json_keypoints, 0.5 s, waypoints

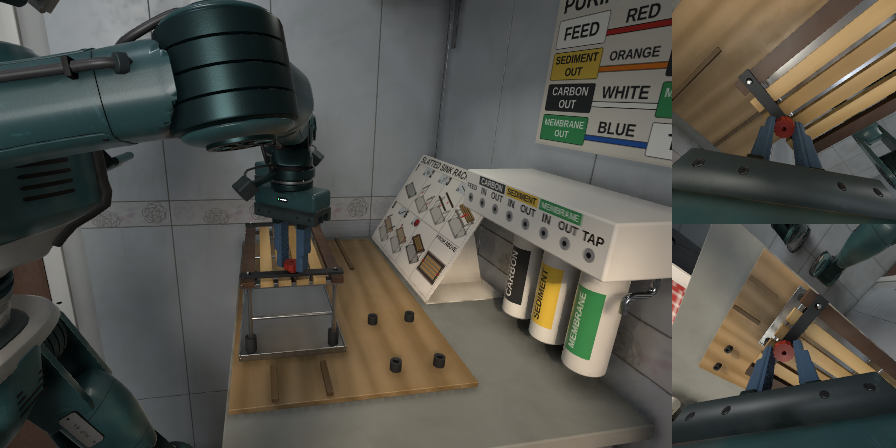R 397 70 177, 0 1 -100, -82 58 1, 27. L 375 330 176, 1 1 -100, -71 -70 -1, 25. Base. Camera 398 -526 432, 11 95 -31, 99 -10 3
{"right": {"points": [396.6, 68.6, 296.5, 415.6, 56.8, 176.3, 377.4, 83.8, 176.7]}, "left": {"points": [374.2, 329.2, 295.6, 358.9, 314.0, 175.4, 391.0, 345.8, 175.8]}, "base": [0.0, 0.0, 0.000]}

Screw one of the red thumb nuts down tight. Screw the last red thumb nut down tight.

{"right": {"points": [396.7, 68.1, 295.6, 395.4, 60.2, 175.5, 397.2, 80.1, 175.8]}, "left": {"points": [374.5, 328.9, 295.4, 365.7, 333.4, 175.4, 384.7, 327.3, 175.4]}, "base": [-0.2, 0.1, 0.000]}
